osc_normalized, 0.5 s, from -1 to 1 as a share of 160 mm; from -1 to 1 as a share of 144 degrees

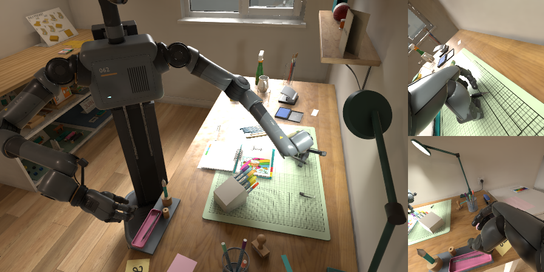R 541 -76 190, -28 65 -71, 91 41 1, 30, tips 16 23 123, 26 70 125, 6 70 124, -13 40 67. L 389 691 5, -1 -1 -100, 75 -67 0, 13, tips 17 -26 108, 26 -66 109, 6 -45 69, -13 -40 64. Base. Camera 1155 15 863, -78 22 -59, 30 95 -5

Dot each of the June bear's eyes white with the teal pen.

[0.000, 0.000, 0.000, 0.000, 0.000, 0.000, 0.37, 0.000, 0.000, 0.000, 0.000, 0.000, 0.000, 0.000, 0.000, 0.000, 0.000, 0.000, 0.000, -0.005, -0.001, 0.061, 0.000, 0.000, 0.000, 0.79, 0.001, -0.009, -0.004, -0.003, 0.008, -0.003, 0.000, 0.002, 0.016, 0.001, -0.003, 0.007, 0.000, 0.000, 0.000]
